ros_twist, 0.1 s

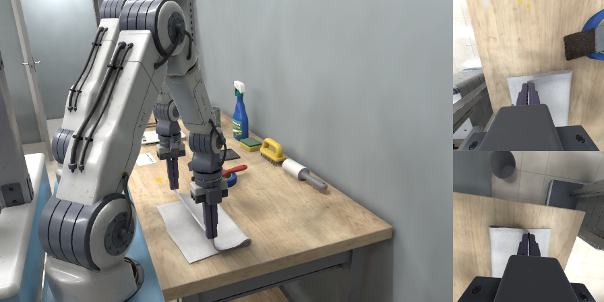R 539 72 70, 0 0 -100, -100 -5 0, 2. L 518 379 69, 0 0 -100, 100 3 0, 3. Camera 305 -705 589, 32 88 -35, 94 -35 -3

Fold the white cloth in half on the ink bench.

right_twist: {linear: {x: -0.112, y: -0.012, z: -0.082}, angular: {x: 0.00, y: 0.00, z: 0.00}}
right_gripper: {position: 0.000}
left_twist: {linear: {x: -0.118, y: -0.004, z: -0.078}, angular: {x: 0.00, y: 0.00, z: 0.00}}
left_gripper: {position: 0.000}
